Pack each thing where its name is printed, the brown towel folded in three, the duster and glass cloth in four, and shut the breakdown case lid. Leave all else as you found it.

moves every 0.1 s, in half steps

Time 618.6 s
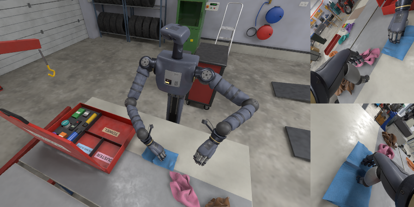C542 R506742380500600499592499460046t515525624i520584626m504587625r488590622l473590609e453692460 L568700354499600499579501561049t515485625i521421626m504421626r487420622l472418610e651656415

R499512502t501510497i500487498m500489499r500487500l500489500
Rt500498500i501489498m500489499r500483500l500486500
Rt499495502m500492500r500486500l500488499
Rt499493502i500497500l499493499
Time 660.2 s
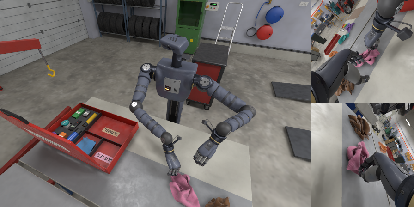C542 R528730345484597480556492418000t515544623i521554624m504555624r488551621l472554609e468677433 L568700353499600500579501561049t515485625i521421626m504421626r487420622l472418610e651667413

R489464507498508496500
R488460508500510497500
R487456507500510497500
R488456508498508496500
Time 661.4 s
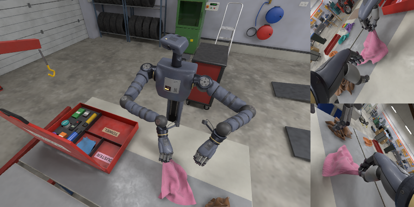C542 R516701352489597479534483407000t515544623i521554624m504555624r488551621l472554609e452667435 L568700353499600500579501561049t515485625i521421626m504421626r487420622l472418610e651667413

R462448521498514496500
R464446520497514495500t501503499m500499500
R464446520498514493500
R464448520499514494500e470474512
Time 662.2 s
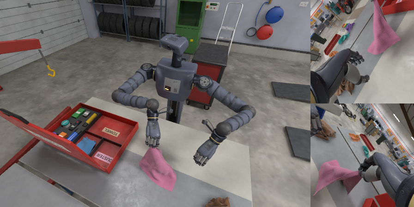C542 R500678361493597477513478403000t515544622i521554624m504555625r488551621l472554609e438659441 L568700353499600500579501561049t515485625i521421626m504421626r487420622l472418610e651667413

R464454520499514494500
R462456521498512496500
R462460521498512496500
R462464521498512496500
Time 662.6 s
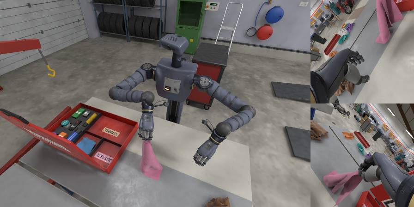C542 R492669365494597476502476403000t515544622i521554624m504555625r488551621l472554609e433656445 L568700353499600500579501561049t515485625i521421626m504421626r487420622l472418610e651667413

R465462521498510496500e478482518
R462462521498512496500e478478518
R462462521498512496500e475480521
R464464520499510494500
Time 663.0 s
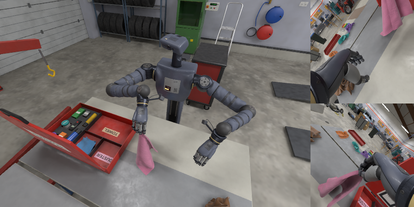C542 R484660370495597475493475404000t515544622i521554624m504555625r488551621l472554609e428652449 L568700353499600500579501561049t515485625i521421626m504421626r487420622l472418610e651667413

R468466518498510496500
R472474516500508497500
R481480511500506497500
R489488507
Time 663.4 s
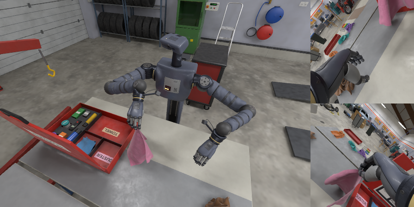C542 R479655373497597474487474404000t515544622i521554624m504555625r488551621l472554609e425650452 L568700353499600500579501561049t515485625i521421626m504421626r487420622l472418610e651667414

R495494503500502500500
hold
hold
hold
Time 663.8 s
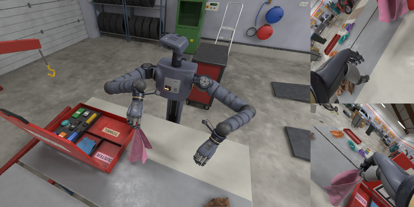C542 R478655373496597474487474404000t515544622i521554624m504555625r488551621l472554609e424649453 L568700353499600500579501561049t515485625i521421626m504421626r487420622l472418610e651667414

hold
hold
hold
hold
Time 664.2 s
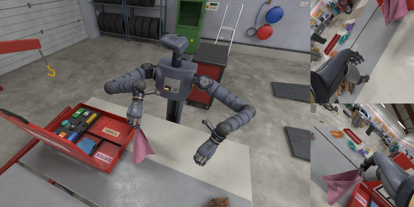C542 R478655373496597474487474404000t515544622i521554624m504554625r488551621l472554609e424649453 L568700353499600500579501561049t515485625i521421626m504421626r487420622l472418610e651667414

hold
hold
hold
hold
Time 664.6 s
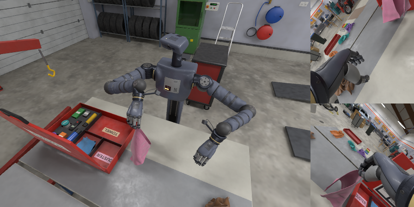C542 R478655373496597474487474404000t515544622i521554624m504554625r488551621l472554609e424649453 L568700353499600500579501561049t515485625i521421626m504421626r487420622l472418610e651667414

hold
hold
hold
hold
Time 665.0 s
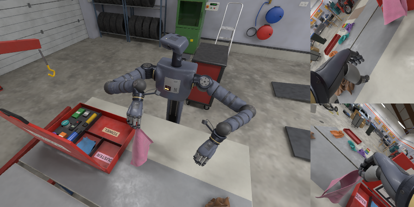C542 R478655373496597474487474404000t515544622i521554624m504554625r488551621l472554609e424649453 L568700353499600500579501561049t515485625i521421626m504421626r487420622l472418610e651667414

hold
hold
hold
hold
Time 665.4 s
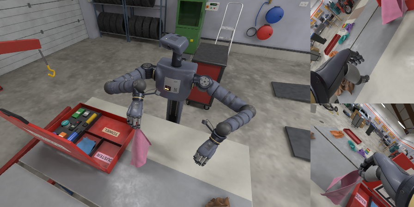C542 R478655373496597474487474404000t515544622i521554624m504554625r488551621l472554609e424649453 L568700353499600500579501561049t515485625i521421626m504421626r487420622l472418610e651667414

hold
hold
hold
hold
